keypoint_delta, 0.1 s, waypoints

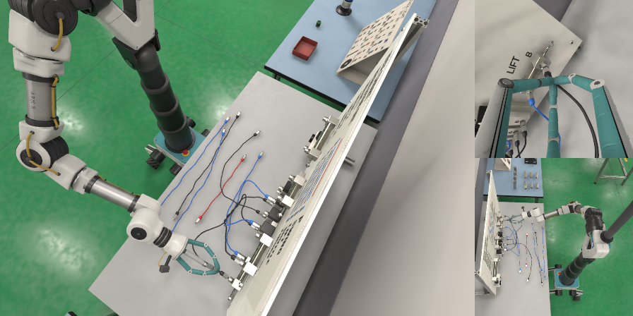R -55 924 -18, 76 48 -44, -42 88 24, 0, tips 0 -5 197, 5 3 198, -6 2 197. Base. Camera 1038, 2 92 39, 100 -2 0

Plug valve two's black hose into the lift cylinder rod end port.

R506501496506488497493514504t500513494i481489491m520490491 B500501500
